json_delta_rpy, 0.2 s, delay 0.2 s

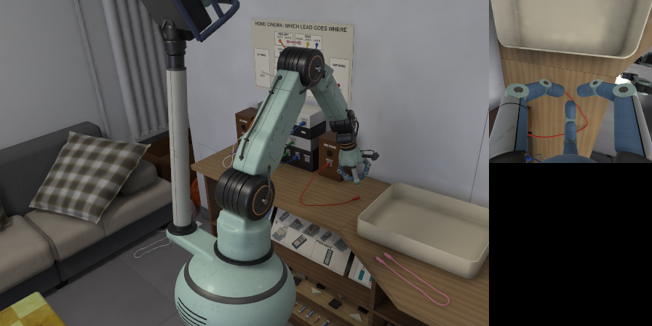R 530 -13 147, 20 -16 -97, -89 38 -24, 22, tips 0 -19 133, 17 10 133, -17 10 133. Base. Camera -664 -674 923, 62 64 -45, 69 -72 -7

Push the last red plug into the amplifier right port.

{"arm": {"position": {"x": 25.1, "y": 15.4, "z": -27.6}, "rotation": {"roll": 0.7, "pitch": -1.1, "yaw": 1.2}}}
